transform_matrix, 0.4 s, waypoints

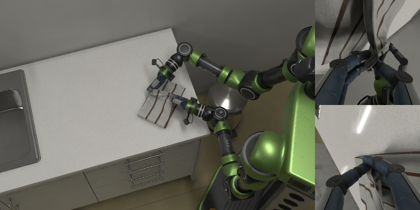R 648 -65 85, 33 61 -72, 0 -77 -64, 0, tips 0 -2 144, 12 0 146, -12 9 145. L 535 -77 81, 86 -21 -47, 50 50 71, 0, tips 0 9 145, 12 -2 147, -12 -2 147. Camera 148 768 1951, 21 -38 -90, -88 -48 -1
right matrix: 0.946 0.002 0.325 0.648 -0.207 -0.766 0.608 -0.065 0.251 -0.642 -0.724 0.085; gripper: 0.000; thumb: 0.000 -0.002 0.144; index: 0.012 0.000 0.146; middle: -0.012 0.009 0.145
left matrix: -0.083 0.505 0.859 0.535 0.842 0.496 -0.211 -0.077 -0.533 0.706 -0.466 0.081; gripper: 0.000; thumb: 0.000 0.009 0.145; index: 0.012 -0.002 0.147; middle: -0.012 -0.002 0.147

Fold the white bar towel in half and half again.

right matrix: 0.945 0.003 0.326 0.650 -0.234 -0.689 0.686 -0.110 0.226 -0.725 -0.651 0.049; thumb: 0.000 0.016 0.133; index: 0.012 -0.016 0.137; middle: -0.012 -0.005 0.139
left matrix: 0.020 0.548 0.836 0.537 0.926 0.306 -0.223 -0.126 -0.378 0.778 -0.501 0.046; thumb: 0.000 -0.013 0.134; index: 0.012 0.017 0.138; middle: -0.012 0.016 0.137
